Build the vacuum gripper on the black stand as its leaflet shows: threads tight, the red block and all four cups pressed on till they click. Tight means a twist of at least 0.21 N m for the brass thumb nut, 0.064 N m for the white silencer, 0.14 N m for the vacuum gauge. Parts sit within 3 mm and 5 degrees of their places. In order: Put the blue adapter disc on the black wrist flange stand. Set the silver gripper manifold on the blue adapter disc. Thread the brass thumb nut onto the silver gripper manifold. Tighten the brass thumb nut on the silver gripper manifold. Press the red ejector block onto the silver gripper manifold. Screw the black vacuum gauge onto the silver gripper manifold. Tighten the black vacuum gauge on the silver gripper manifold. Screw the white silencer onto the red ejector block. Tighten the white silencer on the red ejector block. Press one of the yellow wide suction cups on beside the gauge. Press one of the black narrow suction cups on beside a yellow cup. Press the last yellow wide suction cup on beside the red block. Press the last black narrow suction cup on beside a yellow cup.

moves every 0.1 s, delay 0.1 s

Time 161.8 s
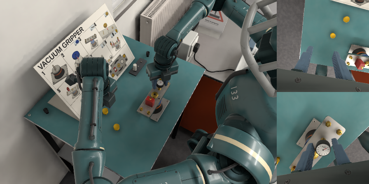C556 R524694392500600499585501552039e578628445 L476669346501600498554502584044e483628271

R500500500500448499500
R500501500500448499500
R500501499500450500500e500500500
R500500500500449500500
R500499500500449500500
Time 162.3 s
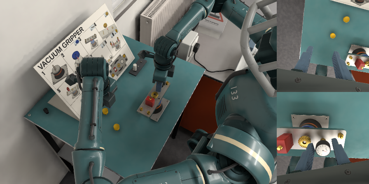C556 R525694390501600499506500600039e578630446 L476669346501600498554502584044e483628272

R500500500500451500500
R500500500500459500500
R500500500500471500500
R500500500500485500500
hold
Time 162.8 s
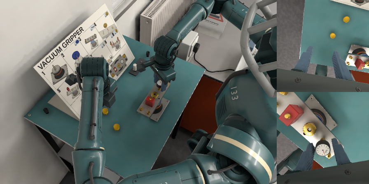C556 R526694389502600500445501583039e578631446 L476669346501600498554502584044e483628272

R500500499500499500500
R500500499500500500494
R500500500
R500500500500500500494
R500500500500500500494
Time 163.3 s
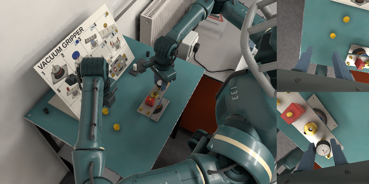C556 R526694389501600500444501583030e578631446 L476669346501600498554502584044e483628272

hold
R500500500500500500494
hold
R500500500500500500494
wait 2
R500500500500509500500
R500500500500519500500
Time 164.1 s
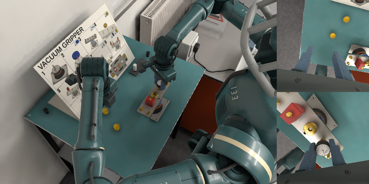C556 R526694389502600500445501584028e578631446 L476669346501600498554502584044e483628272

R500500500500529500500e500494499
R500500500500538500500
R500500500500542500500
R500500500500543500500
R500500500500543500500
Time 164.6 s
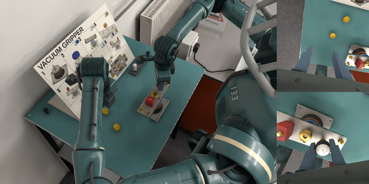C556 R525694390501600499514501599028e578630446 L476669346501600498554502584044e484629272

R499500500500544500500
R499500500500543500500
R499500500500543500500
R500500500500544500500
R500500500500541500500
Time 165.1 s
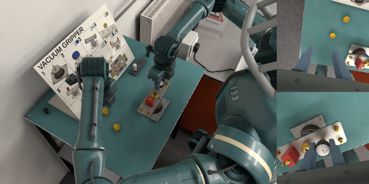C556 R524694392500600499576501565028e578629446 L476669346501600498554502584044e484629272

R500500500500534500500e499494498
R499500500500524500500
R499500500500512500500
R499500500500504500500
hold
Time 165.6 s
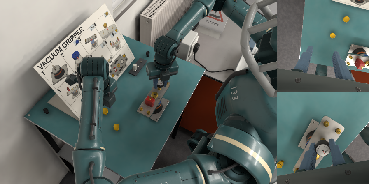C556 R525694393500600499597501524028e578627445 L476669346501600498554502584044e484628272

hold
R499500500500508500500
R499500500500518500500
R499500499500529500500
R499500499500538500500
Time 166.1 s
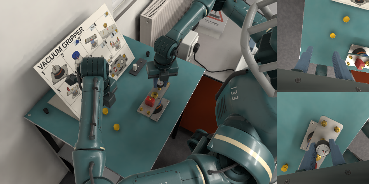C556 R525694393500600499600501506028e578627445 L476669346501600498554502584044e483628272

R499500499500542500500
R500500499500542500500
R499500499500544500500
R499500500500544500500e499494498
R499500500500543500500
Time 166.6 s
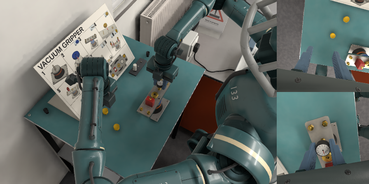C556 R528694394499600500569501427028e578625445 L476669346501600498554502584044e483628272

R499500500500543500500
R499500500500543500500
R499500500500542500500
R499500500500534500500
R498501500500524500500
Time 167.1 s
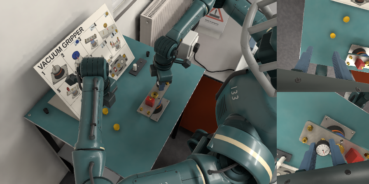C556 R529694393499600501501501400028e578623444 L476669346501600498554502584044e484628271

R498501500500512500500
R498501500500504500500
hold
hold
R499501500500508500500
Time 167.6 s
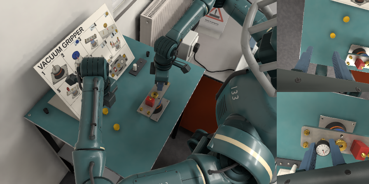C556 R529694392499600501489501401028e577623444 L476669346501600498554502584044e484628271

R499501500500518500500e500495499
R499501500500529500500
R499501500500538500500
R499501500500542500500
R499501500500543500500
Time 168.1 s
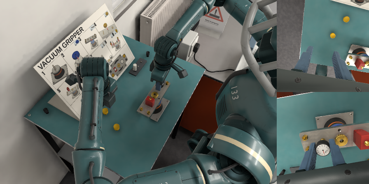C556 R530694391500600501444501417028e577621443 L476669346501600498554502584044e483628271

R499501500500543500500
R499501500500544500500
R499501501500544500500e500492497
R499501501500543500500
R499501501500543500500
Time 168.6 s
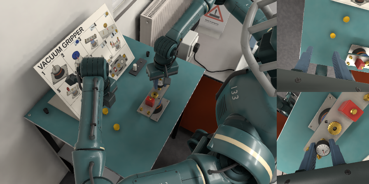C556 R528694389501600501400501491028e577618442 L476669346501600498554502584044e484628271

R499501501500542500500
R500501500500534500500
R500501500500524500500
R500501500500512500500
R500501500500504500500
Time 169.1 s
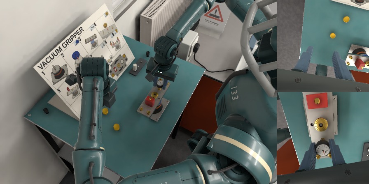C556 R527694389501600501410501543028e577616441 L476669346501600498554502584044e483628271

hold
hold
R500501500500499500515
R500501500500499500511
R500500500
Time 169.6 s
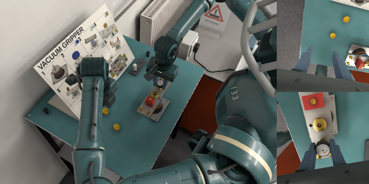C556 R527695389501600501410501544038e577616441 L476669346501600498554502584044e483628271

hold
R500500500500498500500
R500500500500489500500
R500500500500478500500
R500500500500465500500
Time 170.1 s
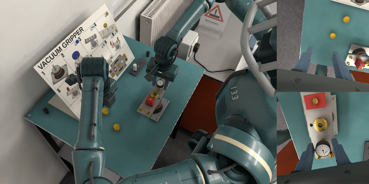C556 R528694389501600501404501528039e577617442 L476669346501600498554502584044e483628271

R500501500500455500500
R500501501500450500500
R500500501500448500500
R500500500500448500500e500503501
R500499500500449500500
